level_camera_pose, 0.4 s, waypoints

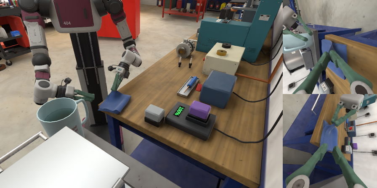R -252 506 656, 84 45 29, 54 -75 -38, 16. L -149 521 755, -35 62 -70, 9 77 63, 2. Camera 1453, 0 59 81, 100 0 0
R437627414584545529554425462016 L463630439465562430509577563002

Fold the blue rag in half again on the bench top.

L464626437464561429501576565000
